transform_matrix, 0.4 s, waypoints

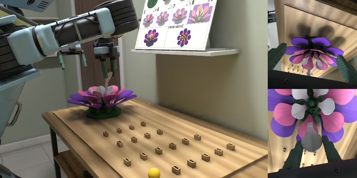R 461 -83 203, 2 -6 -100, 93 37 -1, 43. L 401 204 225, 2 -44 -90, 100 8 -2, 110. Base. Camera 4 -1014 351, 52 83 -21, 84 -53 -4
right matrix: -0.372 0.928 0.018 0.461 0.926 0.373 -0.062 -0.083 -0.064 -0.006 -0.998 0.203; gripper: 0.043
left matrix: -0.081 0.996 0.020 0.401 0.893 0.082 -0.442 0.204 -0.442 -0.018 -0.897 0.225; gripper: 0.110
base: 0.000 0.000 0.000

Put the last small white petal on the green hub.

right matrix: -0.315 0.949 0.017 0.465 0.947 0.315 -0.054 -0.058 -0.057 -0.001 -0.998 0.149; gripper: 0.033
left matrix: -0.081 0.996 0.020 0.401 0.893 0.082 -0.443 0.203 -0.443 -0.018 -0.896 0.225
